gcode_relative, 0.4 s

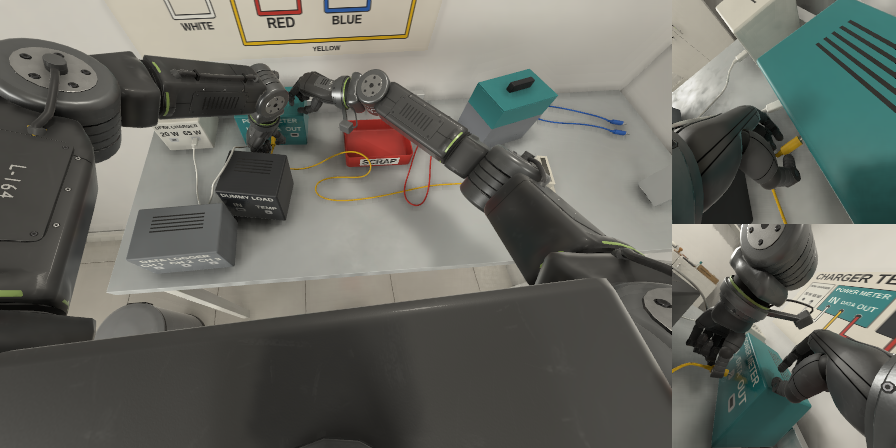R 647 21 115, 30 53 -79, 39 69 61, 3, tips 13 30 102, 13 53 105, 6 37 62, -8 34 56, -18 33 50. L 607 95 30, 14 -38 -91, -7 -92 37, 13, tips 15 -23 90, 14 -60 92, 5 -36 63, -8 -34 55, -18 -34 49. Base. Head -7 64. Camera 112 -8 560, 43 -5 -90, -12 -99 0

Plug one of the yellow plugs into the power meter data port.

T1 G91 G1 X0.0 Y0.0 Z0.0 A0.0 B0.0 C0.0 S30.9
T1 M100 (thumb) 0.5 1.8 0.1
T2 G91 G1 X-2.0 Y0.3 Z0.1 A0.0 B0.0 C0.0 S10.6
T2 M100 (index) 1.1 2.6 0.1
